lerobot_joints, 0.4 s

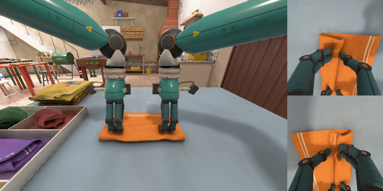R joints 87 36 -83 82 -87 80 62, 467 -72 30, -13 0 -99, -99 1 13, 19, tips 0 -18 145, 12 17 147, -12 17 147. L joints 96 37 -98 82 -76 70 59, 466 80 29, -14 0 -99, 99 -1 -14, 19, tips 0 19 146, 12 -17 147, -12 -17 147. Torso joints 481. Base. Head 0 24. Camera 201 0 250, 91 0 -41, 0 -100 0
{"right_j1.pos": 86.6, "right_j2.pos": 36.5, "right_j3.pos": -82.9, "right_j4.pos": 81.7, "right_j5.pos": -86.8, "right_j6.pos": 79.7, "right_j7.pos": 62.4, "right_grip.pos": 15, "right_thumb_x.pos": 0.0, "right_thumb_y.pos": -18.4, "right_thumb_z.pos": 145.1, "right_index_x.pos": 11.5, "right_index_y.pos": 17.3, "right_index_z.pos": 146.6, "right_middle_x.pos": -11.5, "right_middle_y.pos": 17.3, "right_middle_z.pos": 146.6, "left_j1.pos": 95.6, "left_j2.pos": 37.5, "left_j3.pos": -97.6, "left_j4.pos": 82.2, "left_j5.pos": -75.7, "left_j6.pos": 70.0, "left_j7.pos": 59.2, "left_grip.pos": 15, "left_thumb_x.pos": 0.0, "left_thumb_y.pos": 18.6, "left_thumb_z.pos": 145.6, "left_index_x.pos": 11.5, "left_index_y.pos": -17.4, "left_index_z.pos": 146.5, "left_middle_x.pos": -11.5, "left_middle_y.pos": -17.2, "left_middle_z.pos": 146.6, "t1.pos": 481.3, "forward.pos": 0.0, "left.pos": 0.0, "turn_left.pos": 0.0, "pan.pos": 0.0, "tilt.pos": 24.2}

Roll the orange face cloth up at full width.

{"right_j1.pos": 87.2, "right_j2.pos": 39.9, "right_j3.pos": -85.4, "right_j4.pos": 92.7, "right_j5.pos": -98.8, "right_j6.pos": 73.2, "right_j7.pos": 72.9, "right_grip.pos": 24, "right_thumb_x.pos": 0.0, "right_thumb_y.pos": -23.9, "right_thumb_z.pos": 145.1, "right_index_x.pos": 11.5, "right_index_y.pos": 24.1, "right_index_z.pos": 146.6, "right_middle_x.pos": -11.5, "right_middle_y.pos": 23.9, "right_middle_z.pos": 146.7, "left_j1.pos": 98.7, "left_j2.pos": 40.6, "left_j3.pos": -101.9, "left_j4.pos": 94.1, "left_j5.pos": -89.7, "left_j6.pos": 60.6, "left_j7.pos": 73.4, "left_grip.pos": 23, "left_thumb_x.pos": 0.0, "left_thumb_y.pos": 23.9, "left_thumb_z.pos": 145.7, "left_index_x.pos": 11.5, "left_index_y.pos": -23.1, "left_index_z.pos": 146.5, "left_middle_x.pos": -11.5, "left_middle_y.pos": -23.1, "left_middle_z.pos": 146.6, "t1.pos": 481.2, "forward.pos": 0.0, "left.pos": -0.1, "turn_left.pos": 0.0, "pan.pos": 0.0, "tilt.pos": 24.1}
